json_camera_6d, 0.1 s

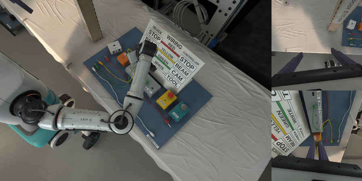R -7 -187 854, -22 -9 97, -89 42 -16, 13. L -635 -473 835, 16 12 98, 83 53 -20, 128. Base. Camera 976, 0 -36 -93
{"right": {"position": [-0.007, -0.187, 0.854], "rotation": [0.393, 0.904, 0.170, -0.893, 0.419, -0.163], "gripper": 0.013}, "left": {"position": [-0.635, -0.473, 0.835], "rotation": [0.538, -0.843, 0.011, 0.827, 0.525, -0.199], "gripper": 0.128}, "base": [0.000, 0.000, 0.000]}

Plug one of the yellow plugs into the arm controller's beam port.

{"right": {"position": [-0.019, -0.193, 0.902], "rotation": [0.327, 0.895, 0.303, -0.914, 0.381, -0.141], "gripper": 0.000}, "left": {"position": [-0.635, -0.473, 0.835], "rotation": [0.538, -0.843, 0.011, 0.827, 0.526, -0.199], "gripper": 0.128}, "base": [0.000, 0.000, 0.000]}
